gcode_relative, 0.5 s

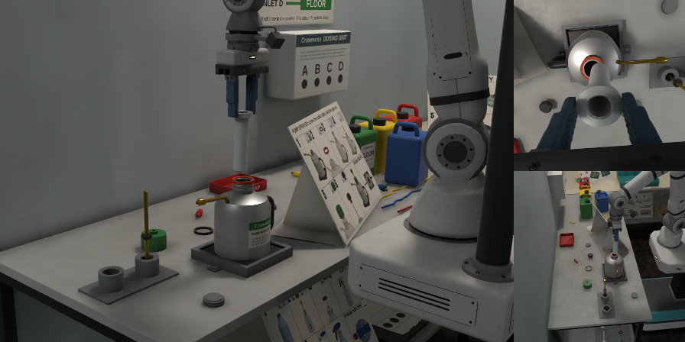R 452 149 1085, 0 0 -100, 0 100 0, 44. Base. Camera -383 1139 1309, 60 -75 -26, -78 -63 2

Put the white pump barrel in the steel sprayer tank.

G91 G1 X0.1 Y-8.4 Z-4.9 A0.0 B0.0 C0.0 S34.3
